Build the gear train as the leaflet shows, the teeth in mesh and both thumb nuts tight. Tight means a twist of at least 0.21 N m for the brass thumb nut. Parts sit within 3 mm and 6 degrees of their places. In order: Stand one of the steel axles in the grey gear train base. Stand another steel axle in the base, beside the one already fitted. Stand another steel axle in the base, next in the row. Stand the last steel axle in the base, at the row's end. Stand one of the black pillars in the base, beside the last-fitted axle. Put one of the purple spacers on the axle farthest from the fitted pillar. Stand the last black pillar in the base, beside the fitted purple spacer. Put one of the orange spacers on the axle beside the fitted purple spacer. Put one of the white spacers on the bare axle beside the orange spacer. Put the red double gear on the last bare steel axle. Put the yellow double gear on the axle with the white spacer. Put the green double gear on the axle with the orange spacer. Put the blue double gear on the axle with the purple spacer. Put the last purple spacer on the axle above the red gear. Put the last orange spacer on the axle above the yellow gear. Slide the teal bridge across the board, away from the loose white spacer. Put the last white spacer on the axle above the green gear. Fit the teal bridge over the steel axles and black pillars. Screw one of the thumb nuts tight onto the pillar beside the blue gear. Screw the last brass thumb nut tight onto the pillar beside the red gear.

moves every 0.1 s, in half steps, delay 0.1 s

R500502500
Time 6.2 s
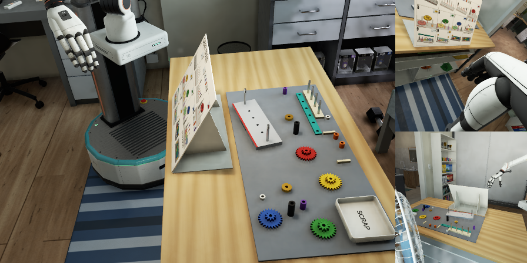C538 R379657573501600499565498424136t521485675i530648677m506649678r482650673l460647646e390559685

R501510501
R501498501e500486500
R501482501e500470500
R500470500e500460500
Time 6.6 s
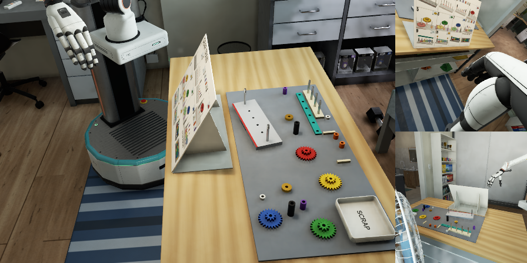C538 R379655573501600499565498424136t521485675i530648677m506649678r482650673l460647646e390558685

R499462501e500458503
R499460501e502458504
R501466501e501460501
R501472501e500460500
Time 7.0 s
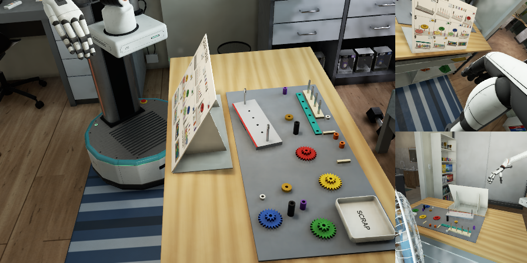C538 R379644573501600499565498424136t521485675i530648677m506649678r482650673l460647646e390549686

R500472500e499458499
R500472500e499458499
R500470500e500458500
R501472501e500458500
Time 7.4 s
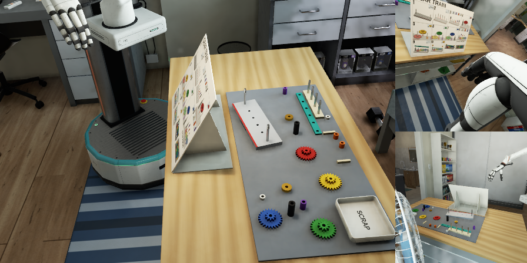C538 R379635573501600499565498424136t521485675i530648677m506649678r482650673l460647646e390540686

R500470500e500458500
R500470500e500460500
R500470500e500460500
R501480501e500460497
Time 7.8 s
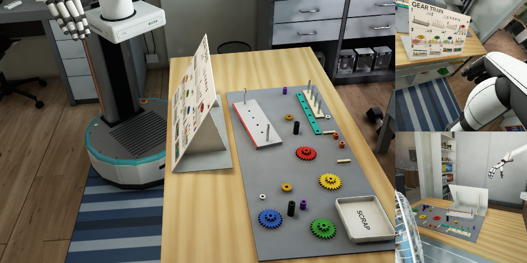C538 R379626573501600499565498424136t521485675i530648677m506649678r482650673l460647646e390531686

R501496501e498470496
hold
hold
hold
